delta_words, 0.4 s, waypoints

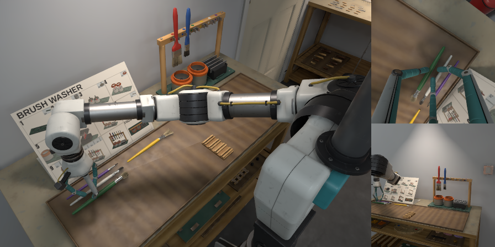R -299 808 464, 0 100 0, -71 0 71, 25, tips 0 -19 200, 17 9 200, -17 9 200. Base. Camera 851, 1 72 70, 100 -2 0

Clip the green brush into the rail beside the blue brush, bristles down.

R right 2 down 28 near 2 tipaway 0 open 1i500500500m500500500 B500500500
